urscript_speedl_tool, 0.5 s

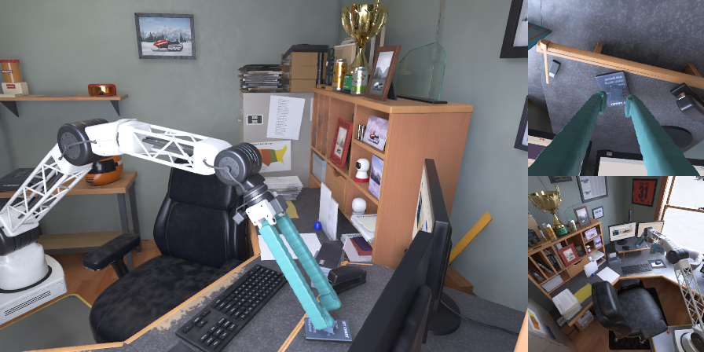R 153 560 663, 52 82 -25, 43 0 90, 43. Camera 771, 0 32 95, 100 -1 0

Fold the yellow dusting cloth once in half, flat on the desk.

speedl(in_tool([0.013, 0.119, -0.150, -0.04, -0.01, -0.05]), a=5)
rq_move(215)
